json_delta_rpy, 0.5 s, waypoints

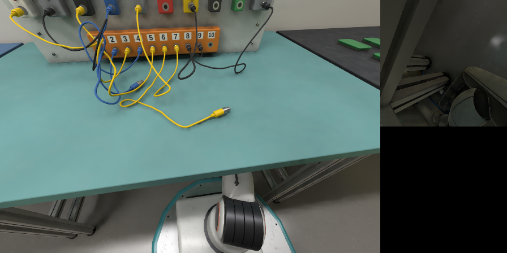R 822 -312 70, 95 -23 -22, -30 -43 -85, 8, tips 21 46 177, 22 88 178, 9 61 106, -14 57 94, -30 56 85. Base. Head -8 49. Camera 19 145 1073, 65 -9 -75, -14 -99 0

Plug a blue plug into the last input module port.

{"arm": {"position": {"x": 2.0, "y": -0.2, "z": -0.2}, "rotation": {"roll": 0.5, "pitch": 0.0, "yaw": 0.0}, "grip": 0.00, "thumb": {"thumb_x": 0.2, "thumb_y": 11.2, "thumb_z": 0.1}, "index": {"index_x": 1.7, "index_y": -13.2, "index_z": 0.3}, "middle": {"middle_x": -0.1, "middle_y": 0.1, "middle_z": 0.2}, "ring": {"ring_x": -0.1, "ring_y": 0.0, "ring_z": 0.1}, "little": {"little_x": -0.3, "little_y": 0.0, "little_z": 0.5}}, "base": {"forward": 0.8, "left": 0.2, "turn_left": 0.0}, "head": {"pan": 1.0, "tilt": -0.1}}
